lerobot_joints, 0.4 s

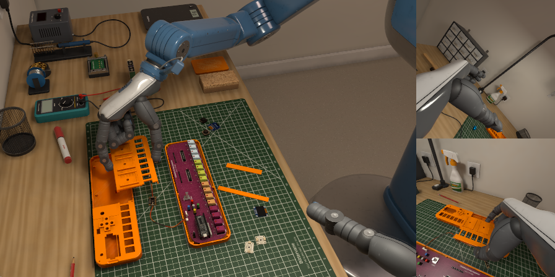R joints 43 20 -43 92 34 -67 52, 833 15 67, -1 45 -89, 100 2 0, 57, tips 21 14 176, 22 120 178, 9 64 89, -14 60 80, -31 60 72. L joints -3 23 35 128 56 -57 68, 656 472 297, 70 -70 -16, -70 -71 3, 136, tips 21 15 175, 30 -148 177, 6 -149 178, -18 -150 173, -40 -147 146. Torso joints 362. Camera 831 714 764, -18 -71 -68, -97 25 0
{"right_j1.pos": 42.9, "right_j2.pos": 19.7, "right_j3.pos": -42.9, "right_j4.pos": 92.3, "right_j5.pos": 34.0, "right_j6.pos": -67.1, "right_j7.pos": 52.2, "right_grip.pos": 42, "right_thumb_x.pos": 21.3, "right_thumb_y.pos": 13.9, "right_thumb_z.pos": 176.4, "right_index_x.pos": 21.6, "right_index_y.pos": 120.4, "right_index_z.pos": 177.9, "right_middle_x.pos": 8.8, "right_middle_y.pos": 63.7, "right_middle_z.pos": 89.5, "right_ring_x.pos": -14.5, "right_ring_y.pos": 60.0, "right_ring_z.pos": 79.9, "right_little_x.pos": -31.2, "right_little_y.pos": 59.6, "right_little_z.pos": 72.3, "left_j1.pos": -2.9, "left_j2.pos": 23.2, "left_j3.pos": 34.8, "left_j4.pos": 127.8, "left_j5.pos": 55.7, "left_j6.pos": -56.5, "left_j7.pos": 67.6, "left_grip.pos": 100, "left_thumb_x.pos": 21.3, "left_thumb_y.pos": 15.4, "left_thumb_z.pos": 175.3, "left_index_x.pos": 29.9, "left_index_y.pos": -148.4, "left_index_z.pos": 177.0, "left_middle_x.pos": 5.6, "left_middle_y.pos": -149.0, "left_middle_z.pos": 177.9, "left_ring_x.pos": -17.8, "left_ring_y.pos": -149.9, "left_ring_z.pos": 172.6, "left_little_x.pos": -39.9, "left_little_y.pos": -147.0, "left_little_z.pos": 145.9, "t1.pos": 362.5}

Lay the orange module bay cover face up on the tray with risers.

{"right_j1.pos": 46.0, "right_j2.pos": 17.1, "right_j3.pos": -43.6, "right_j4.pos": 81.6, "right_j5.pos": 35.1, "right_j6.pos": -61.1, "right_j7.pos": 48.3, "right_grip.pos": 31, "right_thumb_x.pos": 21.6, "right_thumb_y.pos": 26.4, "right_thumb_z.pos": 176.0, "right_index_x.pos": 22.3, "right_index_y.pos": 108.6, "right_index_z.pos": 177.5, "right_middle_x.pos": 8.8, "right_middle_y.pos": 63.8, "right_middle_z.pos": 89.5, "right_ring_x.pos": -14.8, "right_ring_y.pos": 60.4, "right_ring_z.pos": 79.8, "right_little_x.pos": -30.5, "right_little_y.pos": 59.6, "right_little_z.pos": 72.1, "left_j1.pos": -2.9, "left_j2.pos": 23.3, "left_j3.pos": 34.9, "left_j4.pos": 128.0, "left_j5.pos": 55.8, "left_j6.pos": -56.7, "left_j7.pos": 67.8, "left_grip.pos": 100, "left_thumb_x.pos": 21.3, "left_thumb_y.pos": 15.4, "left_thumb_z.pos": 175.3, "left_index_x.pos": 29.9, "left_index_y.pos": -148.4, "left_index_z.pos": 177.0, "left_middle_x.pos": 5.7, "left_middle_y.pos": -149.0, "left_middle_z.pos": 177.9, "left_ring_x.pos": -17.8, "left_ring_y.pos": -149.9, "left_ring_z.pos": 172.6, "left_little_x.pos": -39.9, "left_little_y.pos": -147.0, "left_little_z.pos": 145.9, "t1.pos": 361.1}
